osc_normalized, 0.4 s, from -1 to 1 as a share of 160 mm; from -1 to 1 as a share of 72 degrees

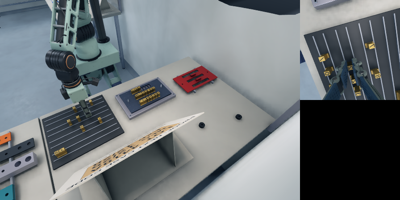R 405 -150 34, 0 0 -100, 100 0 0, 14. Base. Camera 920 -140 618, -54 36 -76, 54 84 1

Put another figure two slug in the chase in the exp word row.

[0.003, 0.021, 0.176, 0.000, 0.002, 0.000, 0.85, 0.000, 0.000, 0.000]
